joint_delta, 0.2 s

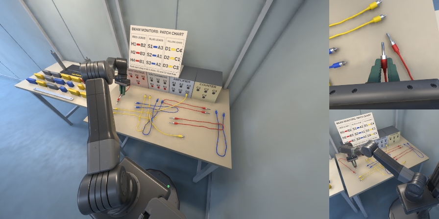R joints 44 72 30 14 98 -144, 527 -467 910, -7 41 -91, 99 16 -1, 13. Torso joints 494. Base. Head -57 50. Camera -126 -68 1531, 34 -54 -77, -84 -54 0

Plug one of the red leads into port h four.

R516477529541459624487 B500500500
